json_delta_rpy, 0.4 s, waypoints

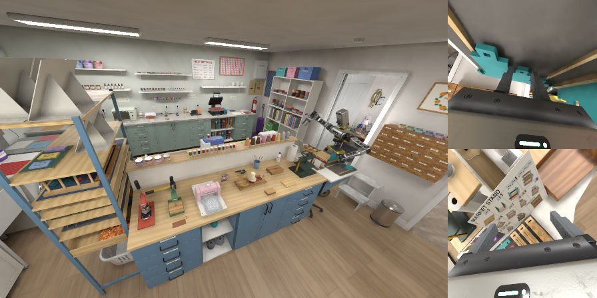R 598 -105 431, 50 0 -87, -20 -97 -11, 110. L 188 451 36, -63 -24 -74, 35 -94 0, 36. Base. Camera 2043 2074 1199, -7 -87 -49, -100 6 5

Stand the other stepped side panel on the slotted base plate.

{"left": {"position": {"x": -8.7, "y": -2.7, "z": -9.5}, "rotation": {"roll": 0.0, "pitch": -0.1, "yaw": 0.1}}}
